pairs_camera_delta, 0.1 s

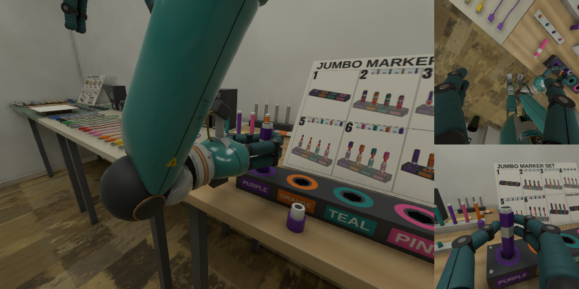R 90 -8 339, 76 -23 61, 65 25 -71, 19, tips 0 -18 145, 12 17 146, -12 17 146. L -176 -216 313, 0 94 34, 100 0 0, 126, tips 0 75 145, 12 -74 147, -12 -74 147. Base. Head 0 20. Camera 214, 0 -94 -34

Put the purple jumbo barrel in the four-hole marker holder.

R: position x=+0 y=+4 z=+2 grip=-15 thumb thumb_x=+0 thumb_y=+8 thumb_z=-3 index index_x=+0 index_y=-5 index_z=-1 middle middle_x=+0 middle_y=-6 middle_z=-2 | L: position x=+0 y=+0 z=+0 | base forward=+0 left=+0 turn_left=+0.0
